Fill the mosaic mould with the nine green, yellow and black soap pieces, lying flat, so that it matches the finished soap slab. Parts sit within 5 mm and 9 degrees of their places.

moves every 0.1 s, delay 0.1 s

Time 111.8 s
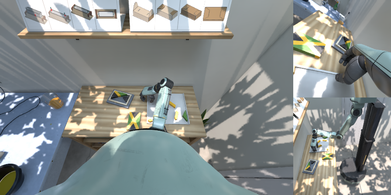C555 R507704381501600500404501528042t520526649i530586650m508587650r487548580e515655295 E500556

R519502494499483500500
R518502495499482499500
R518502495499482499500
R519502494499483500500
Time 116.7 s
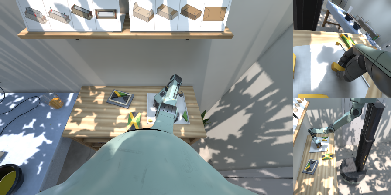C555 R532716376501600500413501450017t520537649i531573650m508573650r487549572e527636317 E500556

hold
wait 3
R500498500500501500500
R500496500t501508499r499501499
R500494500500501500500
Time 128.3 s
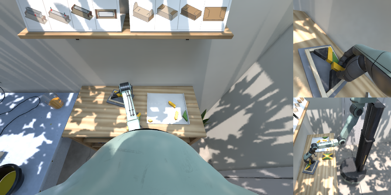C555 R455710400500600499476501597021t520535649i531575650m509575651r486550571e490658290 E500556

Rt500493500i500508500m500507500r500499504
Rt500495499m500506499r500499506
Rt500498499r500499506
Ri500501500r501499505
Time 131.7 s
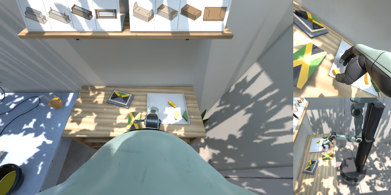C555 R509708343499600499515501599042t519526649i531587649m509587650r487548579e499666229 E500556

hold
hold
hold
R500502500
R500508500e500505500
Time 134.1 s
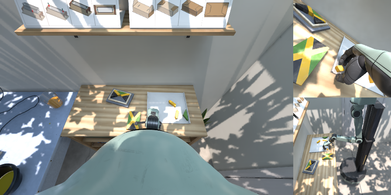C555 R509712342499600499514501599042t519526649i531587649m509587650r487548579e499666228 E500556

Rt500504500i500498500m500497500
Rt500506500i500496500m500495500
hold
Rt500505500i500496500m500495500
Rt500504500i500497500m500495500
Rt500504500i500497500m500495500
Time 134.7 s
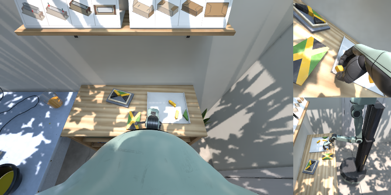C555 R509712342499600499514501599030t519533649i531582649m509581650r487548579e499666228 E500556

Rt500504500i500497500m500495500
Rt500504500i500497500m500495500
Rt500504500i500497500m500495500
Rt500504500i500497500m500495500
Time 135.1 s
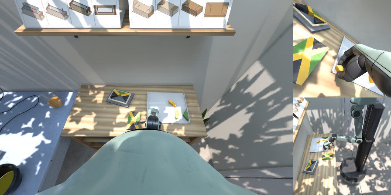C555 R509712342499600499514501599020t520537649i531578649m509575650r487548579e499666228 E500556

Rt500505500i500497501m500495500
Rt500499500i500497501m499500500
Rt500499499i500496500
Ri499494499m500501499
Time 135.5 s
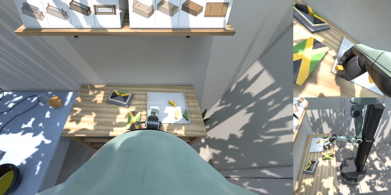C555 R509712342499600499514501599017t520538649i531575650m508573650r487548579e499666228 E500556

Ri499493500
Rt500506499i499498499m500498499
R500501500r500500497
Rt501507499r500500496
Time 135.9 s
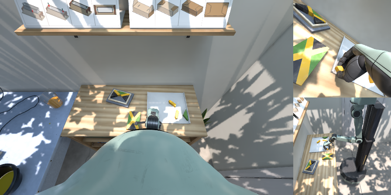C555 R509712342499600499514501599016t519537649i531572650m508573649r487548579e499666228 E500556

hold
Rt501504499r500501497
hold
hold
hold
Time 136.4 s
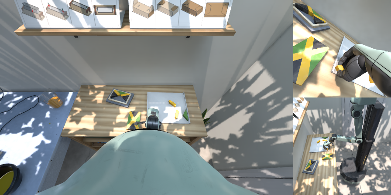C555 R509713342499600499514501599015t519539648i531574650m508573649r487549574e499666228 E500556

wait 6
R500498500
R500493500e500493500
R500488500e500488500
R500490500e500489500
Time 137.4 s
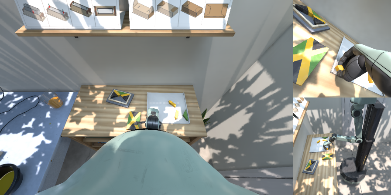C555 R509712342499600499514501599015t519539649i531574650m508573649r487549574e499666228 E500556

hold
hold
hold
hold
R498496502
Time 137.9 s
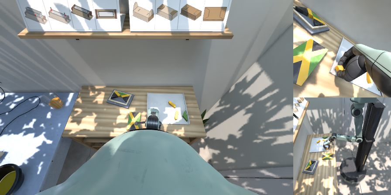C555 R509712342499600499514501599015t519539649i531574650m508573649r487549574e499666228 E500556

R496492505500501500500
R493489509
R490487511499501500500
R485487515500502500500
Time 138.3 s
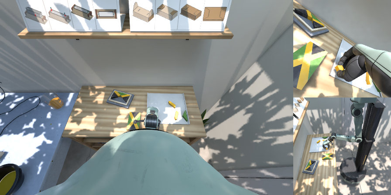C555 R507709345499600499515501599015t519539649i531574650m508573649r487549574e500667232 E500556

R480490517500502500500
R473494521500502500500t500504499m500497499r500500499
R468497525500502500500t500505499r500500498
R466499526500502500500
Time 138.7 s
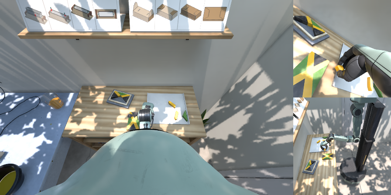C555 R497705353499600499519501598015t519539649i531574650m508572649r487549574e502668242 E500556

R466499526500502500500r500501498
R466499526500502501500
R466498526500502501500
R466499525500502500500
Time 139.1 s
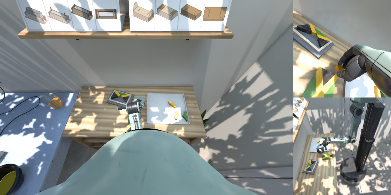C555 R482705365499600498522502598015t519539649i531574650m508572649r487550571e499668256 E500556

R465499526501502500500
R465499526501502501500
R466498525500502501500
R466498525500502500500
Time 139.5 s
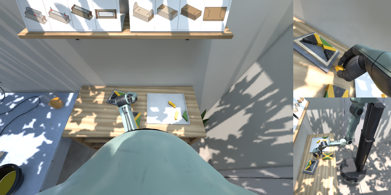C555 R466705376499600499525501597015t519539649i531574650m508572649r487550571e492665270 E500556

R466498525500502500500
R470499523
R474501521501501501500
R479503517501501501500
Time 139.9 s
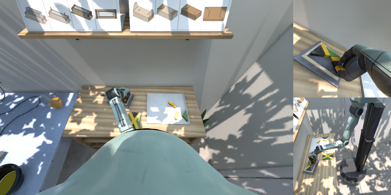C555 R452704387500600498528502596015t519539649i531574650m508572649r487550571e484660283 E500556

R484504514
R486504512501501500500
R489504510
R492503508t500504499i500498500
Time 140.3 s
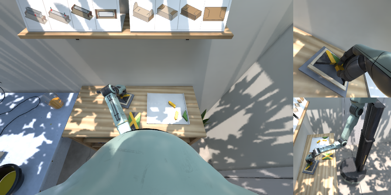C555 R445706393499600499529501596015t519539649i531574650m508572649r487550571e480657289 E500556

R495502505
R497501503500501501500r500499501
hold
hold
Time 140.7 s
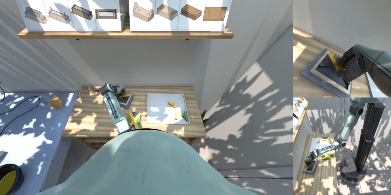C555 R443707396499600499530502595015t519539649i531574650m508572649r487550572e479656291 E500556

hold
R500501500
R500502500
R500503501
R500504501
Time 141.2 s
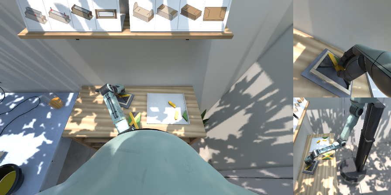C555 R443708396499600499530502595015t519539649i531574650m508572649r487549572e479656291 E500556

R500504500
R500504500
R501503501
R501502502
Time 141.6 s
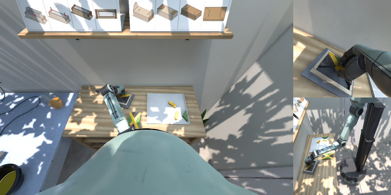C555 R443710396499600499530502595015t519539649i531574650m508572649r487549572e479656291 E500556

hold
R500500502
hold
R501500501
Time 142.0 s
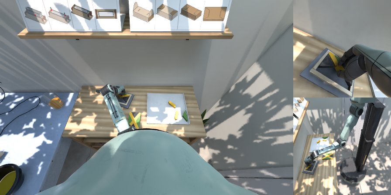C555 R443710397499600499530502595015t519539649i531574650m508572649r487549572e478655291 E500556

hold
hold
hold
Rt500502500i500499500m500499500
Rt501500500i500499500m500499500
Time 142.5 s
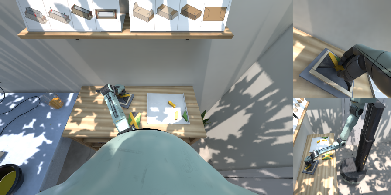C555 R443710397499600499530502595015t519539649i531574650m508572650r487549572e479655291 E500556

Rt500499500i500501500m500501500
hold
Rt500499500i500502500m500502500
Rt500499500i500502500m500502500
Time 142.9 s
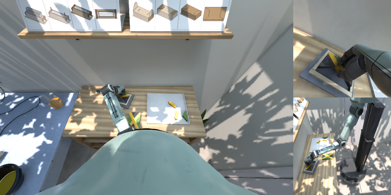C555 R443710397499600499530502595018t519537649i531575650m508574650r487549572e479655291 E500556

Rt500495500i500505500m500505500
Rt500493500i500507500m500507500r500499504
Rm500507500r500499505
Rm500504500r500499506
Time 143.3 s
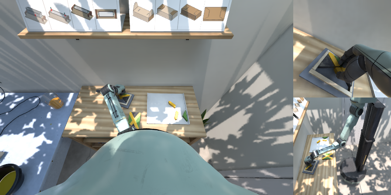C555 R443710397499600499530502595031t519531649i531582650m508580650r487548575e479655291 E500556

hold
hold
Rr500500501
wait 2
R500496500t500498500i500502499m500503500
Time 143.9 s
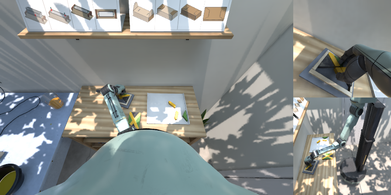C555 R443710397499600499530502595033t519530649i531583650m508582650r487548579e479655291 E500556

R501492500t500496500i500504499m500505500
R504490500t500496500
R511490499500501500500
R526493497500503500500
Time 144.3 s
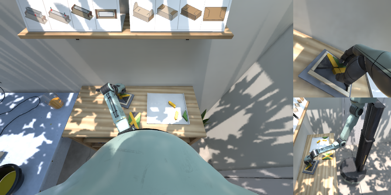C555 R445706397499600499531501595041t519526649i531586649m508587650r487548579e480656291 E500556

R539497494500504500500
R546498493500505500500
R547498493500505500500
R547499493500505499500
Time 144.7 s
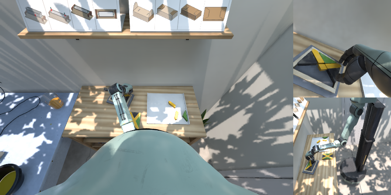C555 R464705394498600499537501593042t519526649i531586649m508587650r487548579e487660285 E500556

R547499494499505499500
R547499494499505499500
R547500494500505500500
R547499494500505500500
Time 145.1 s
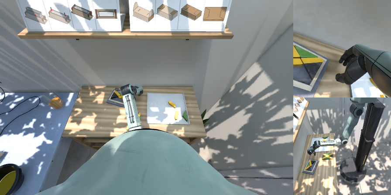C555 R485704391498600499544502590042t519526649i531586649m508587650r487548579e495663280 E500556

R547499493500505499500
R547498494500505499500
R547499494500505499500
R547498494500505499500
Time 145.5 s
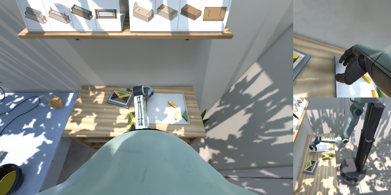C555 R506704388498600499551501586042t519526649i531586649m508587650r487548579e500664277 E500556

R546499493500505500500
R547498493500506500500
R547499493500506499500
R547499493500505499500
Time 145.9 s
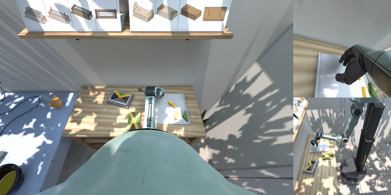C555 R527703385498600500558502582042t519526649i531586649m508587650r487548579e505664275 E500556

R546499493500505499500
R541500494500504499500
R535504494500504499500
R529507494500504499500
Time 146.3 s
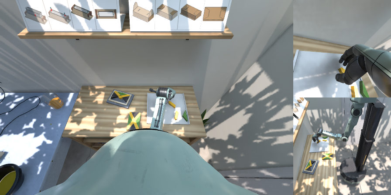C555 R545704382498600500563501578042t519526649i531586649m508587650r487548579e509664275 E500556

R524509495500503499500
R520509496500502500500
R517509496500502500500
R514506497
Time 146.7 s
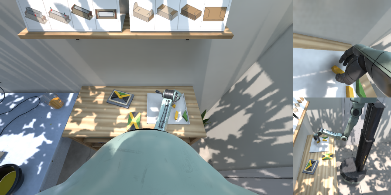C555 R554708380498600499566502575042t519526649i531586649m508587650r487548579e511664275 E500556

R510504498500501499500
R505502500
hold
hold
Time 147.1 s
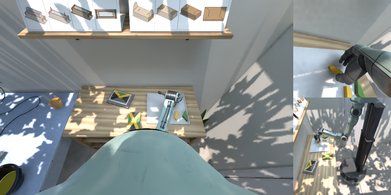C555 R557709380499600499566501575042t519526649i531586649m508587650r487548579e512664275 E500556

hold
R500501500
R500503500
R500506500500501500500
R499508500
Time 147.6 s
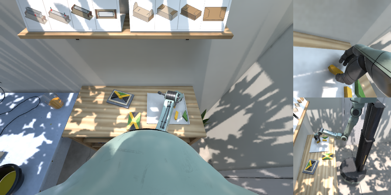C555 R557710380499600499567501574042t519526649i531586649m508587650r487548579e512664275 E500556

R499508500
R499508500
R500507500
R500506500
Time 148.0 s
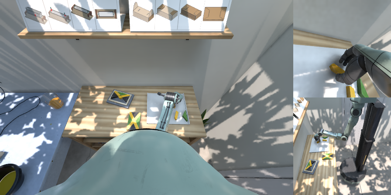C555 R557714380499600499567501574042t519526649i531586649m508587650r487548579e511664275 E500556

R500505500
R500504500
R500503500
R500503500
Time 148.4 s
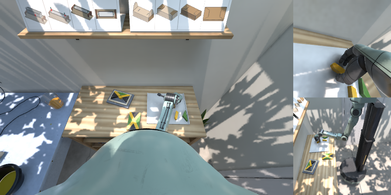C555 R557716380499600500567501574042t519526649i531586649m508587650r487548579e511664275 E500556

hold
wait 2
Rt500505500i500498500m500497500
Rt500507500i500496500m500495500
hold
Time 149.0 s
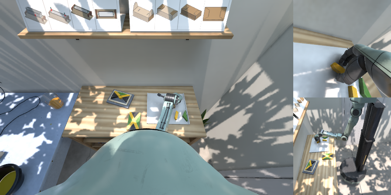C555 R557716380499600500567501574036t519529649i531585649m508584650r487548579e511664275 E500556

Rt500505500i500496500m500495500
Rt500505500i500496500m500495500
Rm500495500
Rt500504500i500496500m500495500
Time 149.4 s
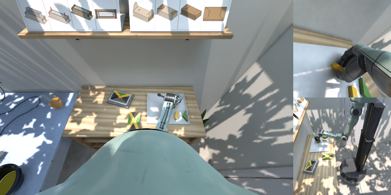C555 R557716380499600500567501574024t519535649i531580650m508578650r487548579e511664275 E500556

Rt500505500i500496500m500495500
Rt500505500m500495500
Rt500500499i500496501m501500500
Rt500499499i500496500m500501499
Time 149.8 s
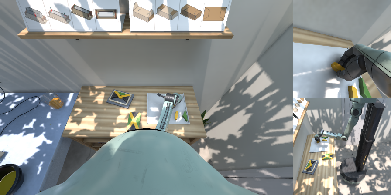C555 R557716380499600500567501574019t519538649i531576650m508575650r487548579e511664275 E500556

Ri500498500
Rt501507499i499500499m499496499
Rt501510498r500500497
Rt501508499r500500496
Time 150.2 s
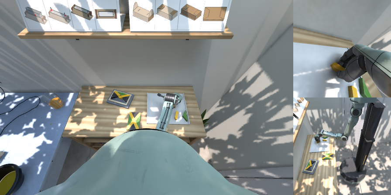C555 R557716380499600500567501574018t520539649i531576650m508575650r487548579e511664275 E500556

Rt500506499i500497499
Rm500496499r500500496
hold
hold
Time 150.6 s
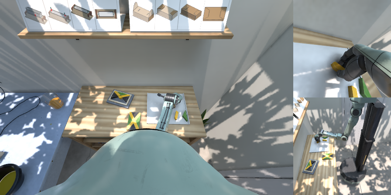C555 R557716380499600500567501574017t520539649i531576650m508575650r487548574e511664275 E500556

Rr500501498
hold
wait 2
R500498500
R500496500
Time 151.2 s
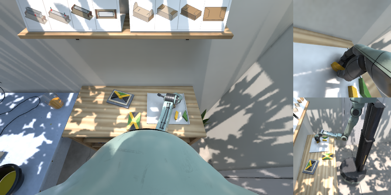C555 R557716380499600499567501574017t520539649i531576650m508575650r487549572e511664275 E500556

R500494500
R499492500
R496490500500499500500
R492488501500498500500
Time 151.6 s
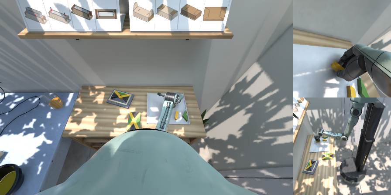C555 R556712380499600500567501575017t520539649i531576650m508575650r487549572e511664275 E500556

R487487501500496500500
R482485502500494500500
R478485502499493500500
R476486502500492500500
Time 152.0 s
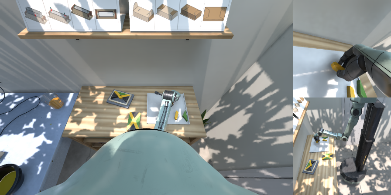C555 R549706381499600499560501580017t520539649i531576650m508575650r487549572e510664274 E500556

R470491503500492501500
R463497504500492501500
R460500504500491500500
R459500505500491500500
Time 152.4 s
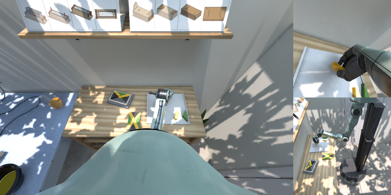C555 R533704383499600500550501587017t520539649i531576650m508575650r487549572e506665272 E500556

R459500505499491501500t499505499i499498500m500496498r500501499
R460499504499491501500
R461499504500491501500
R460500504500491501500
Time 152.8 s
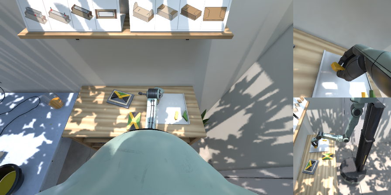C555 R516704384499600499537502593018t519538649i530575650m508574650r487550571e503665272 E500556

R460499504500491501500
R460499505501491500500
R460500505501491500500
R460500504500491501500
